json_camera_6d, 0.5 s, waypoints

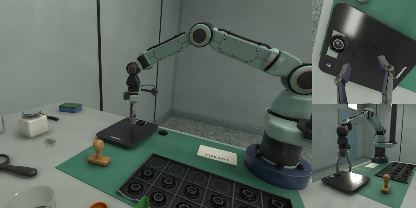R -95 58 726, -6 95 30, 25 30 -92, 54. Camera 338, 6 -95 -30
{"arm": {"position": [-0.095, 0.058, 0.726], "rotation": [0.967, -0.015, 0.253, 0.245, 0.303, -0.921], "gripper": 0.054}}

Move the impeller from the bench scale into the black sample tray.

{"arm": {"position": [-0.064, 0.044, 0.777], "rotation": [0.967, -0.015, 0.253, 0.245, 0.303, -0.921], "gripper": 0.054}}
